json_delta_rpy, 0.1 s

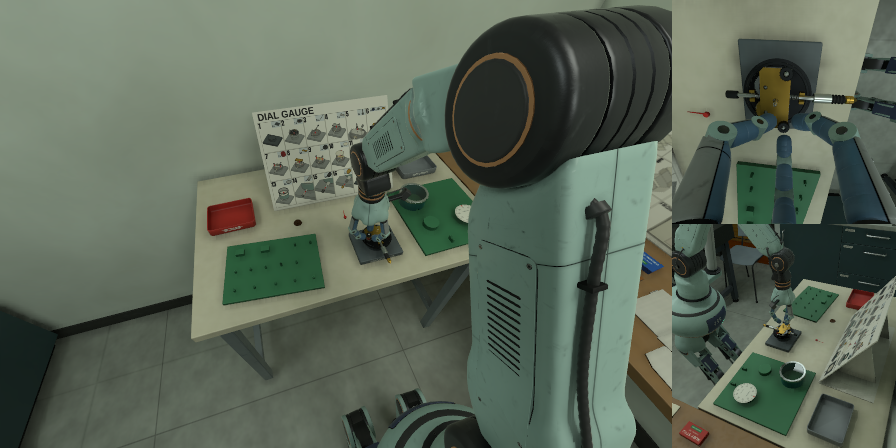R 446 -29 83, 3 -8 -100, -88 48 -6, 20, tips 0 -18 146, 15 9 147, -16 9 147. Base. Head -17 50. Camera 47 187 649, 62 -19 -77, -29 -96 0

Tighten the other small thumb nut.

{"arm": {"grip": 0.07, "thumb": {"thumb_x": 0.0, "thumb_y": 2.5, "thumb_z": 0.0}, "index": {"index_x": -1.9, "index_y": -1.5, "index_z": 0.0}, "middle": {"middle_x": 2.4, "middle_y": -1.5, "middle_z": 0.0}}}
